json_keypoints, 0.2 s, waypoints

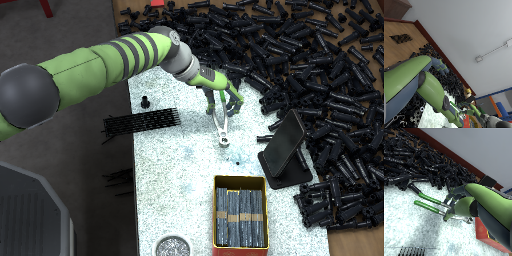R 741 -32 832, -1 0 -100, 99 -16 -1, 32, tips 14 44 146, 31 90 146, 8 93 146. L 642 301 999, 36 -93 -12, -92 -38 14, 118, tips 15 27 141, 23 -110 144, 6 -110 144. Camera 577 -937 1921, 8 61 -78, 99 -13 0
{"right": {"points": [741.5, -31.2, 951.9, 715.0, -27.4, 832.1, 766.3, -36.0, 831.8], "thumb": [13.7, 44.3, 145.6], "index": [31.2, 90.0, 146.0], "middle": [8.5, 92.6, 146.0]}, "left": {"points": [599.0, 412.4, 1013.1, 579.1, 275.4, 1008.7, 705.7, 327.3, 989.7], "thumb": [15.1, 27.5, 140.9], "index": [23.2, -110.2, 143.8], "middle": [6.1, -110.3, 143.7]}}

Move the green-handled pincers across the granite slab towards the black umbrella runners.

{"right": {"points": [752.5, -20.3, 952.1, 734.0, -24.0, 832.2, 770.4, -17.9, 832.1], "thumb": [19.7, 73.1, 138.7], "index": [28.7, 73.0, 144.7], "middle": [7.1, 76.7, 144.2]}, "left": {"points": [599.0, 412.5, 1013.1, 579.1, 275.5, 1008.5, 705.7, 327.4, 989.6]}}
